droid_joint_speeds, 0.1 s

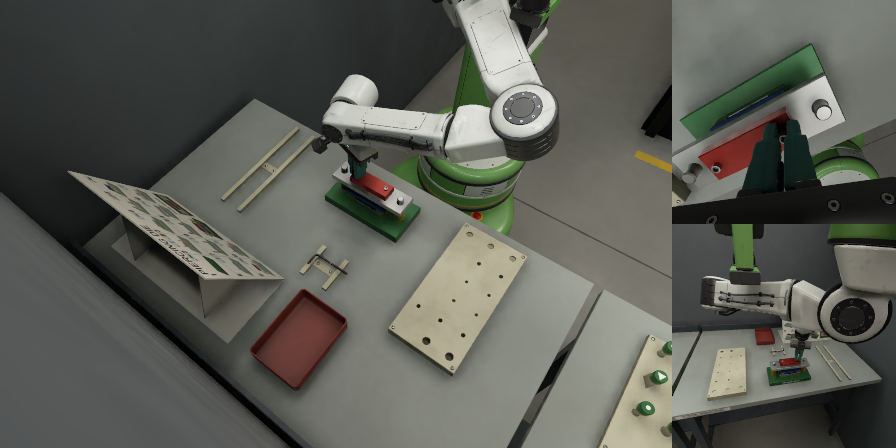R joints -54 84 114 130 -70 -76 119, 603 -39 122, 0 0 -100, -31 -95 0, 9. Torso joints 531. Base. Camera 1148 389 993, -39 -37 -85, -61 79 -6

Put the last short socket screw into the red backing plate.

[0.02, 0.05, -0.01, 0.02, -0.05, 0.01, 1.60, 0.80, -0.016, 0.000, 0.000, 0.00]
